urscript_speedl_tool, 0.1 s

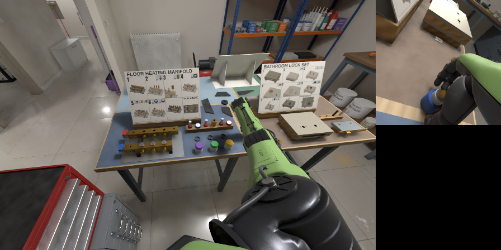R 366 642 576, 0 100 0, 99 0 -10, 54, tips 15 12 124, 24 81 126, 6 81 126, -10 41 66. Base. Head -33 46. Camera 679, 0 72 70, 100 0 0

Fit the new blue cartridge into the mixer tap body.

speedl(in_tool([0.000, 0.000, 0.000, 0.00, 0.00, 0.00]), a=5)
rq_move(124)
set_thumb([0.000, 0.040, 0.000])
set_index([0.000, -0.045, 0.001])
set_middle([0.003, -0.059, -0.004])
set_ring([0.000, 0.000, 0.000])
set_base([0.000, 0.000, 0.00])
set_head([0.00, 0.00])
